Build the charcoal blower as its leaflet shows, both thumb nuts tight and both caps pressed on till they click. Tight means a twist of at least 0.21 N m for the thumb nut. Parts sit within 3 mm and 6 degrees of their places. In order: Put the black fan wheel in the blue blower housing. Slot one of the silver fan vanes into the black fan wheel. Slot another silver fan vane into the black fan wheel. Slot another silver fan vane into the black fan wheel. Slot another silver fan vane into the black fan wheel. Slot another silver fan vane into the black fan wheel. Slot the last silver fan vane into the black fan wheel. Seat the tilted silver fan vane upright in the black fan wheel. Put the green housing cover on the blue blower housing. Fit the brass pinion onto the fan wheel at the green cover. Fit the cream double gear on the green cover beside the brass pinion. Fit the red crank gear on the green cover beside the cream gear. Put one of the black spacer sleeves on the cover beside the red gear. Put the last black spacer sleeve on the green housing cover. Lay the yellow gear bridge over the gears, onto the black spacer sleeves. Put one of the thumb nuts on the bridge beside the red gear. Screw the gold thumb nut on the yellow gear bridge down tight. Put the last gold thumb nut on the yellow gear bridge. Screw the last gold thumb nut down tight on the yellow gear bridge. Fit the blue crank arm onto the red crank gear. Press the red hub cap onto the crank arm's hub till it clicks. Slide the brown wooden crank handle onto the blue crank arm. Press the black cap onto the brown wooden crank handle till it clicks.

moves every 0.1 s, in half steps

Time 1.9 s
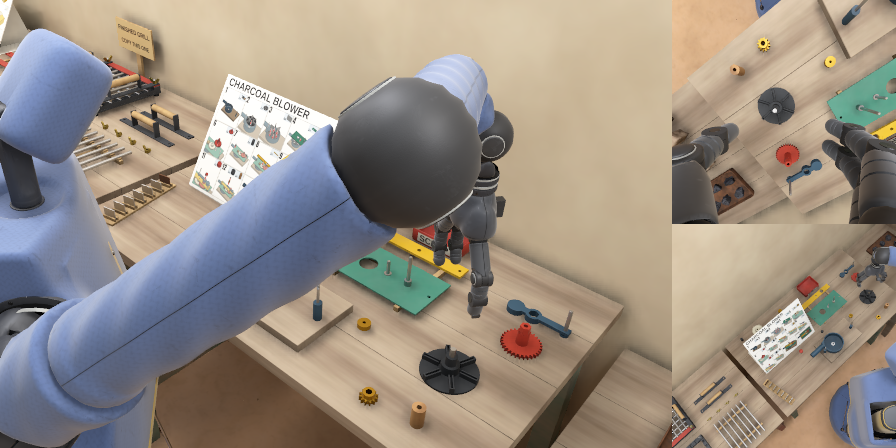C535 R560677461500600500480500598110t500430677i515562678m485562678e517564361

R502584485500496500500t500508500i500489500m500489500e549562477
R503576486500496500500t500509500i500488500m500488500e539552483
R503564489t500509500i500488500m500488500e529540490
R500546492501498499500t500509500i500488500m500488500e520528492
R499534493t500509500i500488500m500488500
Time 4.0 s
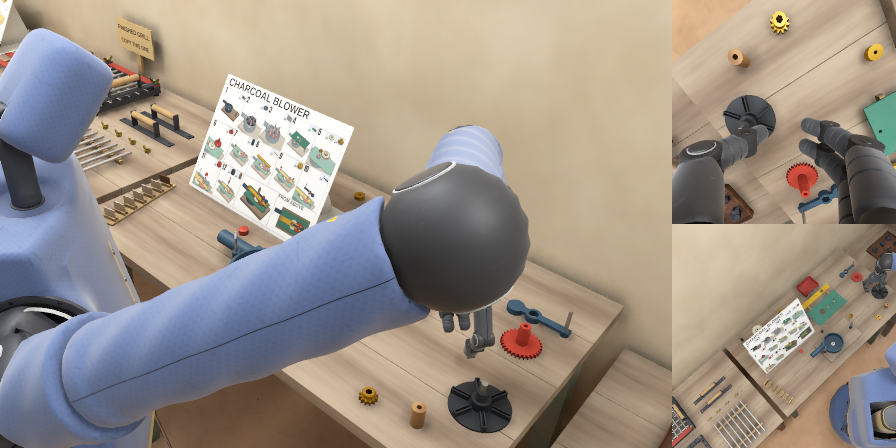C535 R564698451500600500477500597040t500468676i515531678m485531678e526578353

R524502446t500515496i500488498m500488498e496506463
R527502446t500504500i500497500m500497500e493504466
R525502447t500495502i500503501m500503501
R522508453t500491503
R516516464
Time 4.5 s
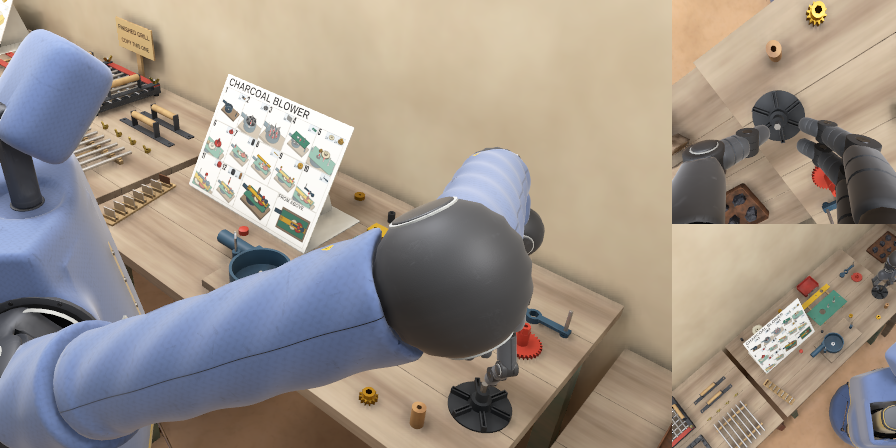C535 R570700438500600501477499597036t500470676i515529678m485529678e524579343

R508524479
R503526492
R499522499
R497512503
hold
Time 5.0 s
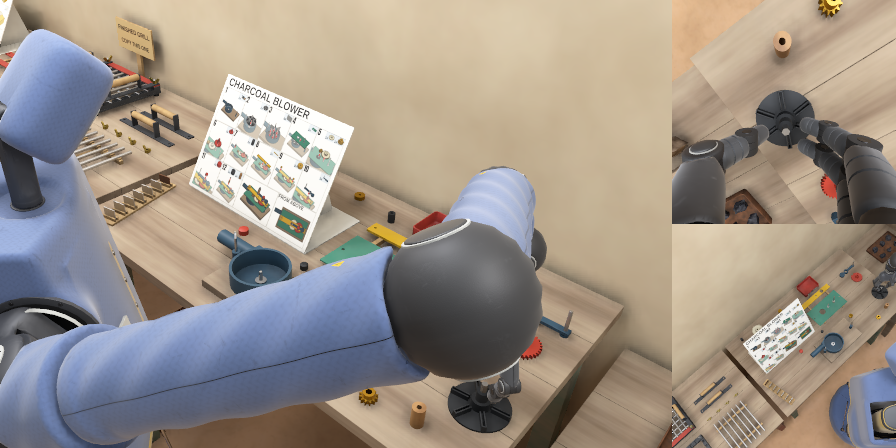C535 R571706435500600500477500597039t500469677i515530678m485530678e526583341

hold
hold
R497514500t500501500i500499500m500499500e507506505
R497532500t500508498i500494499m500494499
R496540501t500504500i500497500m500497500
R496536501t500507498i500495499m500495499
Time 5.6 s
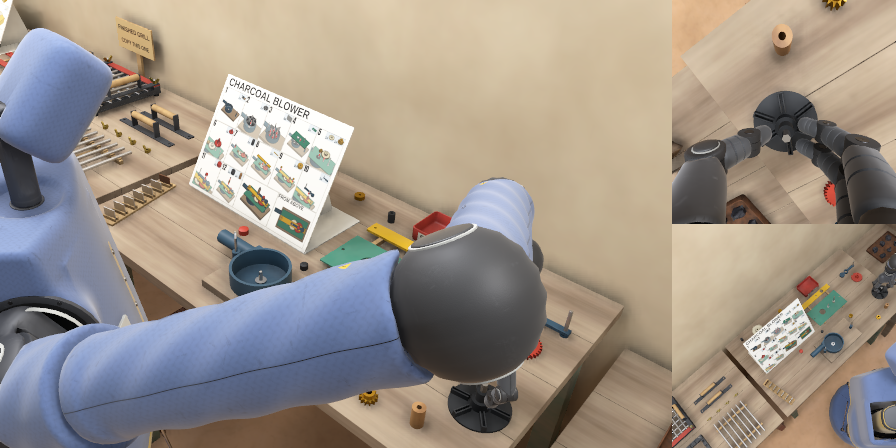C535 R571712435500600500478500597031t500473676i515526678m485526678e528585342

R496520501t500514496i500488497m500488497
Rt500502500i500498500m500498500
Rt500495502i500502501m500502501
Rt500491503i500506502m500506502
Rt500501501i500498501m500498501
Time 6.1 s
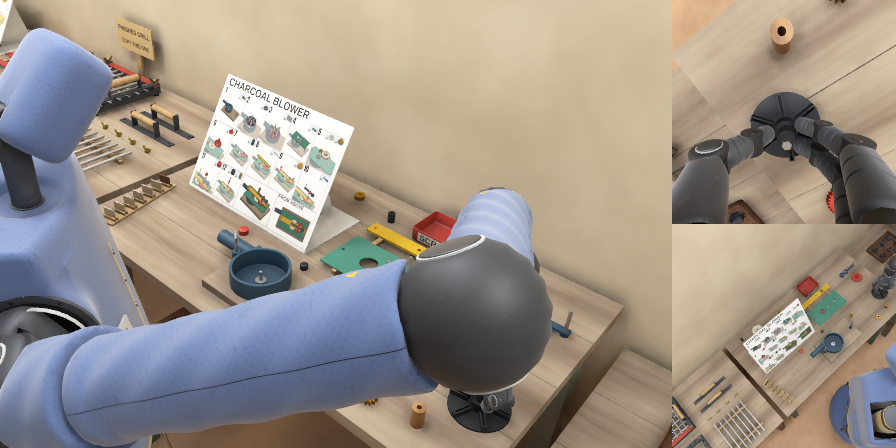C535 R571714435500600500477500597027t500475676i515524678m485524678e529587341

hold
Rt500505500i500495500m500495500
Rt500504500i500495500m500495500
Rt500504500i500495500m500495500
Rt500505500i500495500m500495500
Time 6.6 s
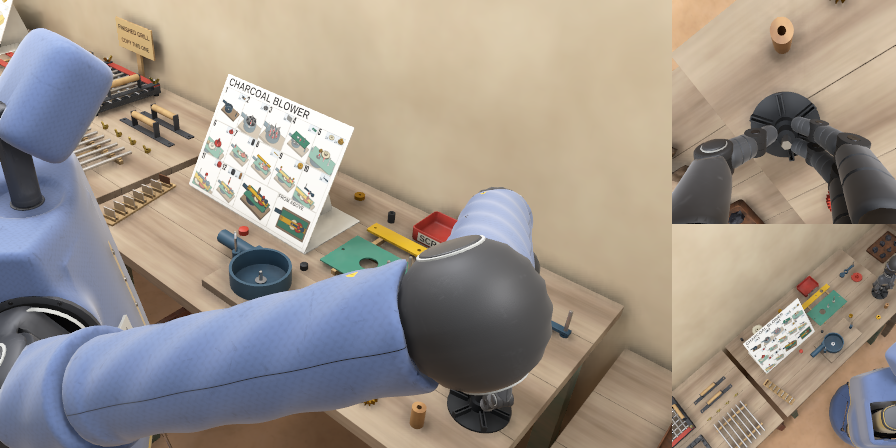C535 R571714435500600500477500597015t500480677i515518678m485518678e529587341

Rt500499500i500499500m500499500
Rt500504498i500496498m500496498
Rt500509496i500492497m500492497
Rt500514495i500490496m500489496
hold
Rt500513495
hold
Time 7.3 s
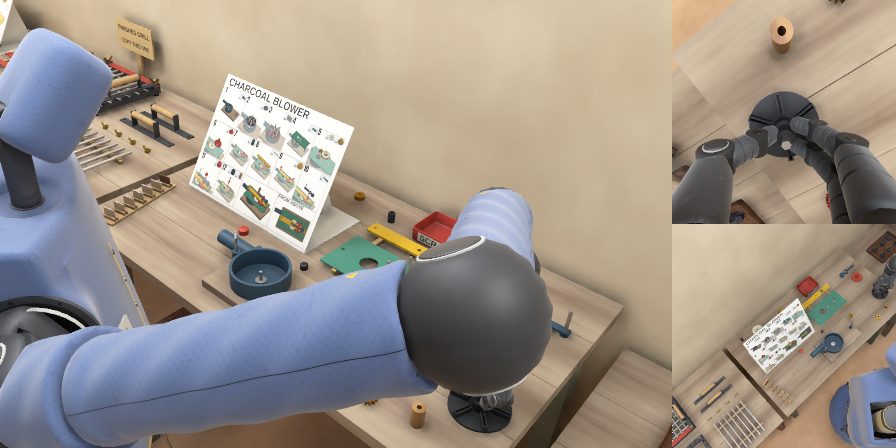C535 R571714435500600501477499597013t500482676i515517678m485518678e529587341

hold
R499490501
R499480501
R499466501
R497458503e487478506
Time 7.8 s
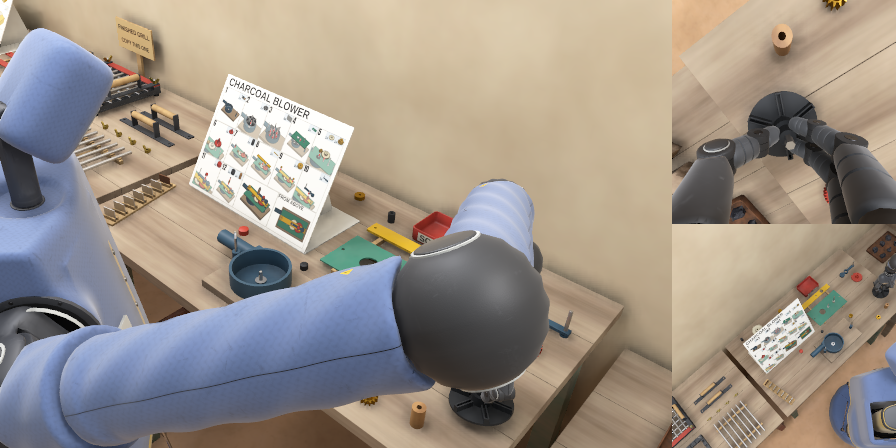C535 R571711435500600501477499597010t500484675i515515677m485516678e528585341

R497452503
R499448501
R497454500
R499462501
R499470501
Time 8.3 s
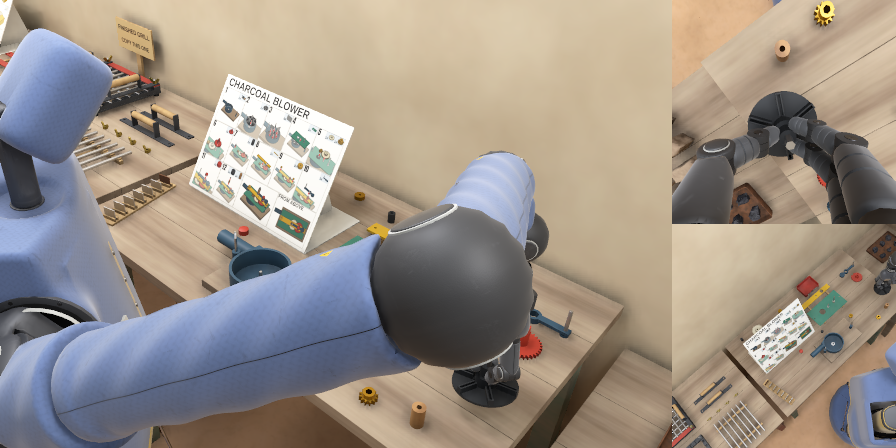C535 R571699435500600501477499597010t500484675i515515677m485516678e524579340

R499478501
R499486501
hold
hold
hold
R497496503
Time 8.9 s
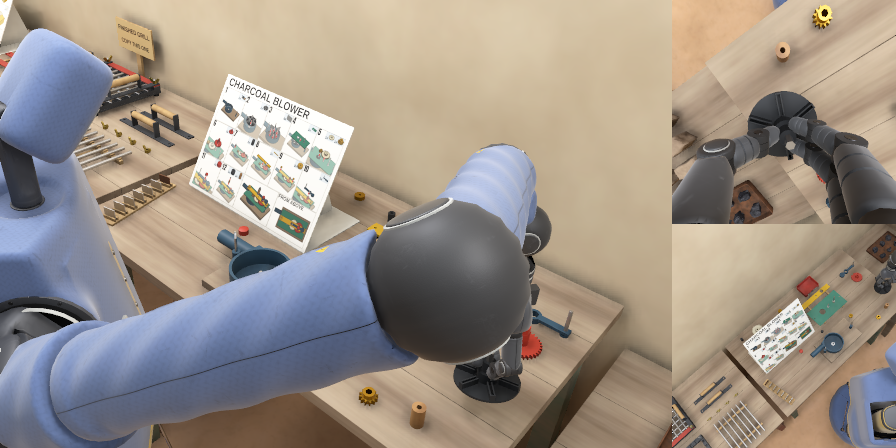C535 R571697435500600500477500597010t500484675i515515677m485516678e523578340

R497490503e500490506
R497480503e500480506
R497470500e503474503
R497462500e504472499
R497454500e503464500
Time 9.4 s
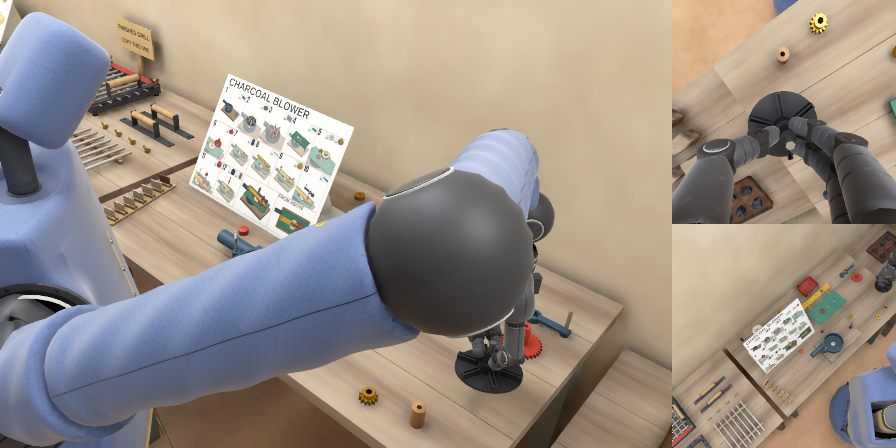C535 R571690435500600500477500597010t500484675i515515677m485516678e523572341

R499448501e501460501
R499442501e501456501
R497446503e501458501
R497452503e504460502
R499456501e504462502
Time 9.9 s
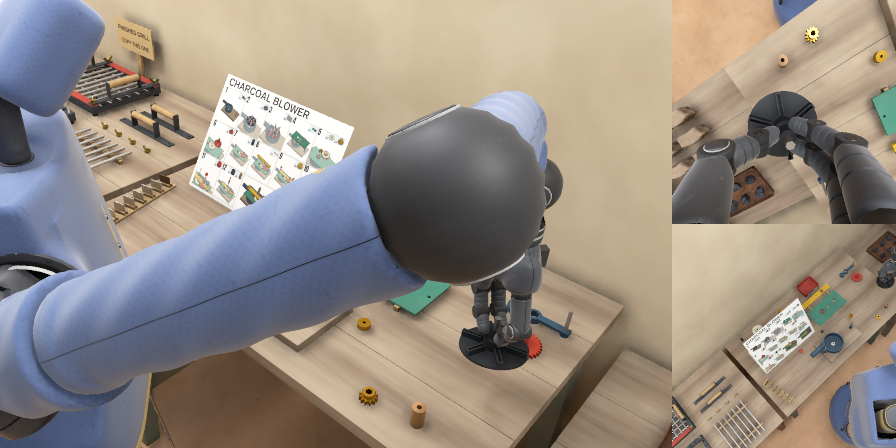C535 R571677435500600500477500597010t500484675i515515677m485516678e522560341

R499454501e504462502
R499454501e504462502
R497452503e503460500
R496454501e504462502
R496452501e504460502
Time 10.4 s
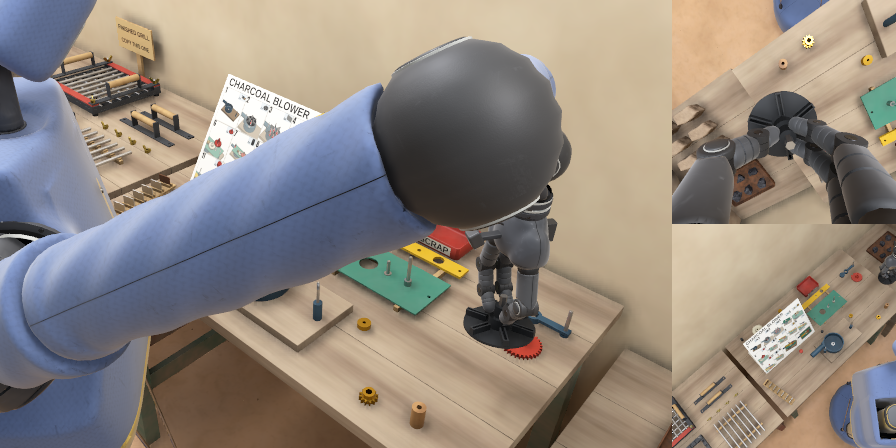C535 R571666435500600500477500597010t500484675i515515677m485516678e522548341

R499450501e504458502
R499450501e503456503
R497454503e504460502
R497454503e504462502
R499456501e504462502
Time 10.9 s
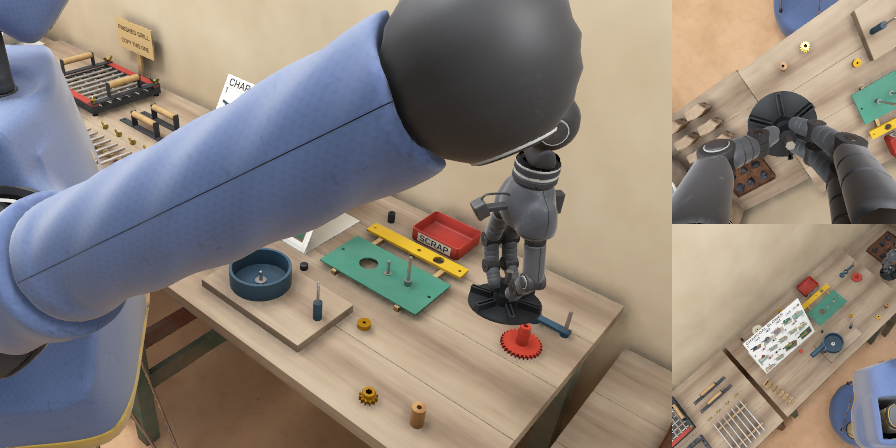C535 R571655435500600500477500597010t500484675i515515677m485516678e522537341

R499454501e504460502
R496450501e503460500
R496452501e503462500
R497456503e504464502
R497456503e504464502
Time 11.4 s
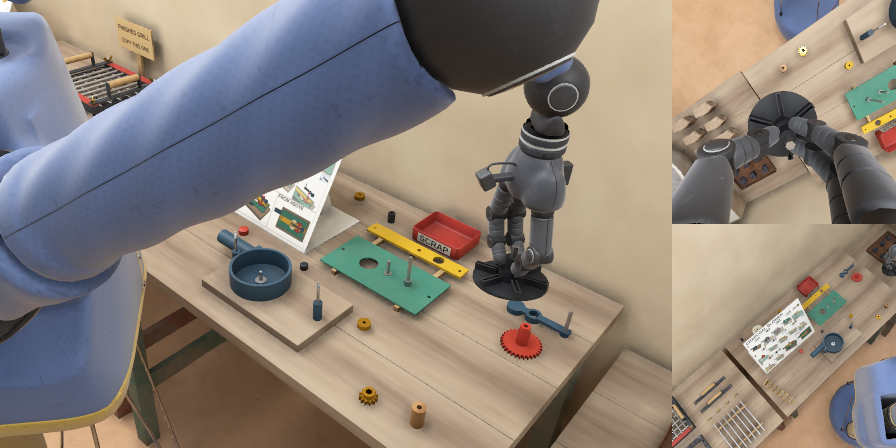C535 R571643435500600500477500597010t500484675i515515677m485516678e522525341

R497454503e504462502
R499452501e504460502
R499452501e504460502
R496454501e504460502
R496458501e504462502
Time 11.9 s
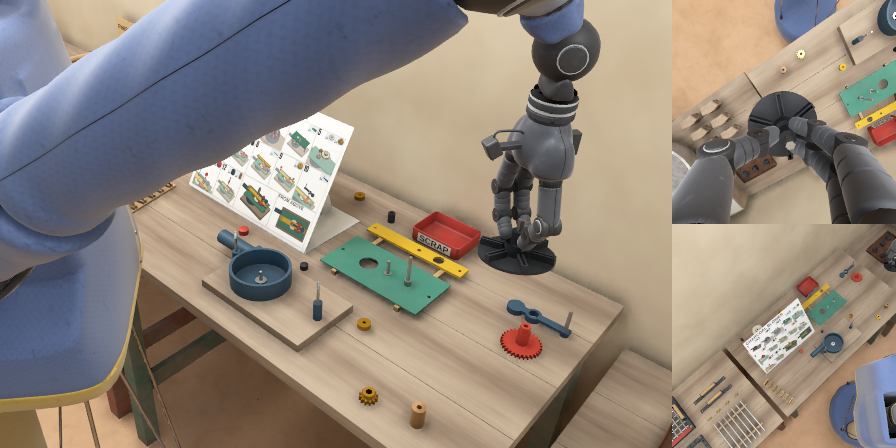C535 R571631435500600500477500597010t500484675i515515677m485516678e522513341

R497464503e507466502
R497474503e507476502
R497484503e506488500
Re504500502
Rt500512496i500492498m500489496
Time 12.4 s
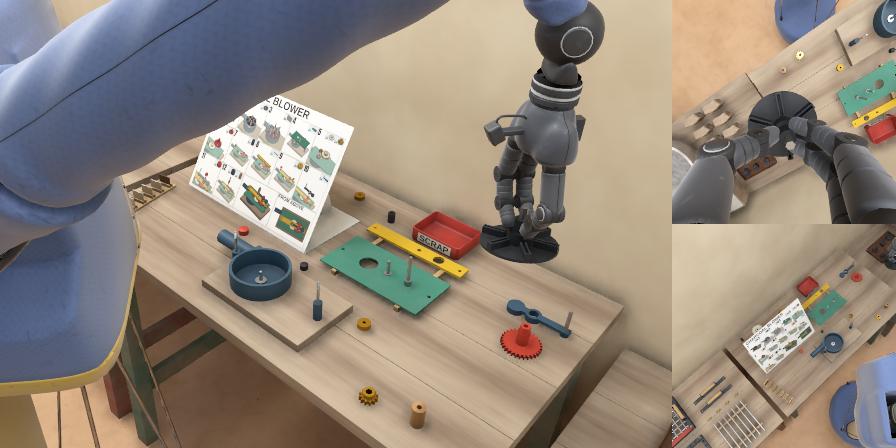C535 R571627435500600500477500597010t500484675i515515677m485516678e523507341

hold
hold
hold
B499501502
B496506509
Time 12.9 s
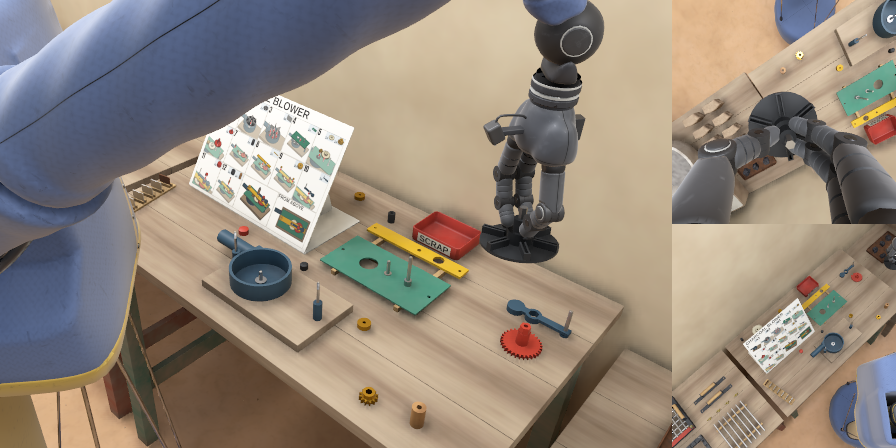C535 R571627436500600500477500597009t500484676i515515678m485516678e523507341

B490513522
R495494507 B483521537
B477529550
B473535560
B468539568
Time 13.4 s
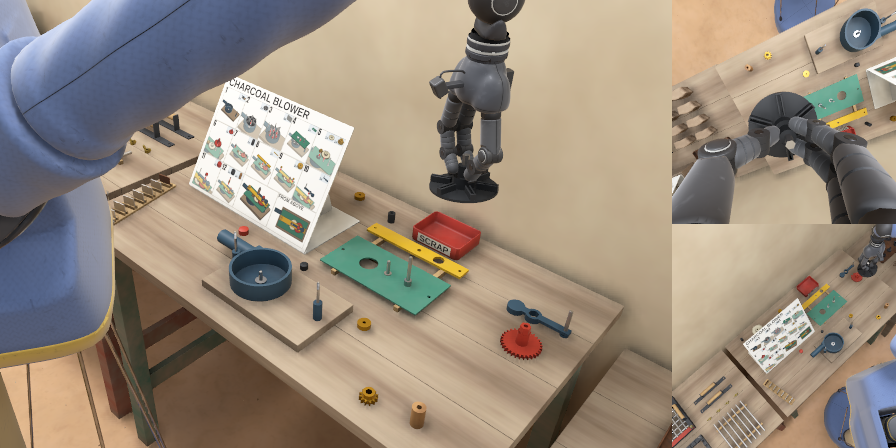C535 R554627479500600500461500592009t500484676i515515678m485516678e523507372

B465542575
B464544577
B465544576
B466542573
B469537566
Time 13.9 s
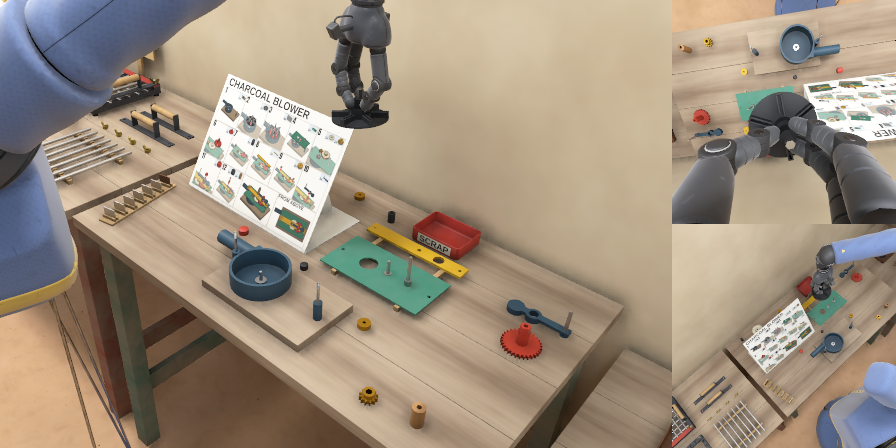C535 R512627539500600500438500578009t500484676i515515678m485516678e511507428

B474532556
B480526545
B486519531
R501500499500498500500 B492510517
hold
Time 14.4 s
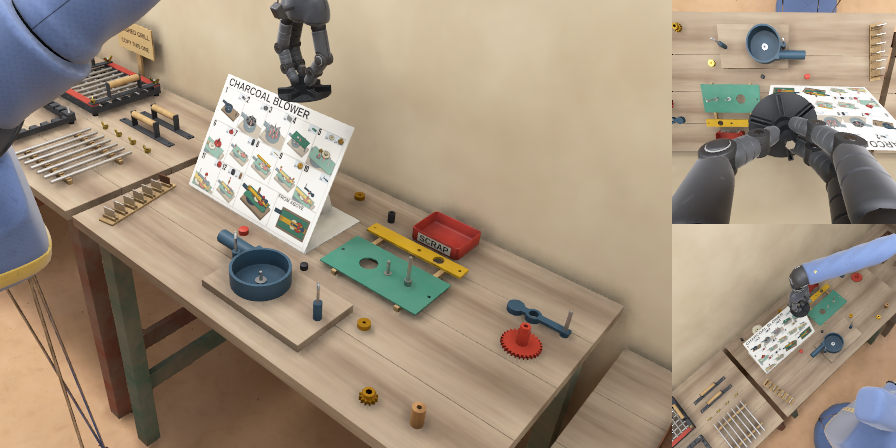C535 R489627562500600500429500570009t500484676i515515678m485516678e499507456

hold
hold
hold
hold
R491494502
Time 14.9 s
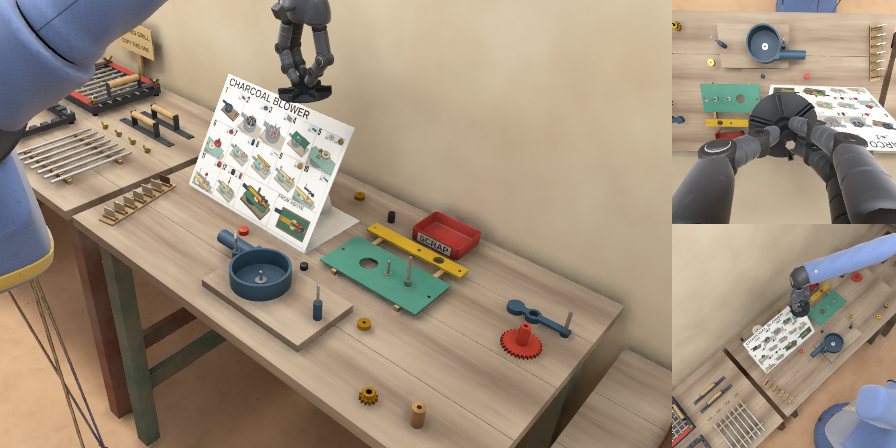C535 R489627562500600500428500570009t500484676i515515678m485516678e498507457

hold
hold
hold
hold
R492514491
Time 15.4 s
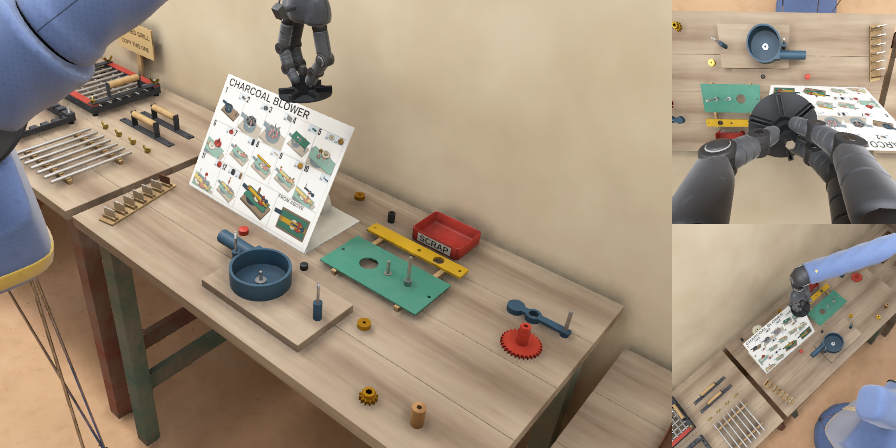C535 R489627561500600500428500570009t500484676i515515678m485516678e499507456

R487532480501498501500
R487556465503496503500
R486572455504494504500e537546466
R482582451504494504500e538550465
R478584449504494504500e538554465
